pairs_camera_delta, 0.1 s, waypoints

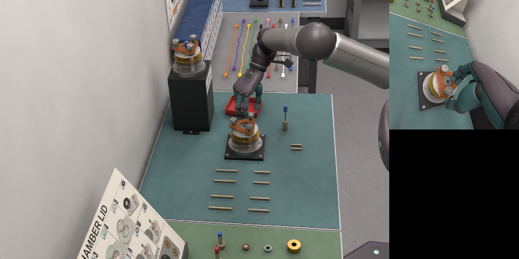R 185 -64 1804, 9 80 59, -72 46 -52, 41, tips 15 19 124, 23 75 126, 7 75 125, -10 40 66, -21 39 59. Base. Camera 1180, -8 -80 -60

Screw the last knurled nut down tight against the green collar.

position x=+1 y=+5 z=+4 grip=+1 thumb thumb_x=+0 thumb_y=+0 thumb_z=+0 index index_x=+0 index_y=-3 index_z=+0 middle middle_x=+0 middle_y=-3 middle_z=+0 ring ring_x=+0 ring_y=+0 ring_z=-1 little little_x=+0 little_y=-1 little_z=-1 | base forward=+0 left=+0 turn_left=+0.0
